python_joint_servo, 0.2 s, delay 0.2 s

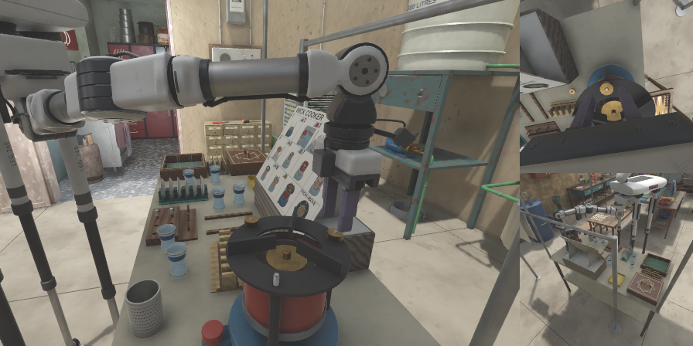R joints 32 103 -99 41 -75 94 164, 916 -141 256, 0 0 -100, 42 -91 0, 42. Torso joints 688. Base. Camera 854 -536 471, -16 92 -35, 98 18 2
arm.servo_j([0.564, 1.799, -1.728, 0.716, -1.301, 1.640, 2.856])
arm.gripper.move(0.042)
torso.move(0.688)
base.move(0.000, 0.000, 0.000)

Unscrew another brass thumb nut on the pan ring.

arm.servo_j([0.563, 1.788, -1.733, 0.718, -1.307, 1.627, 2.854])
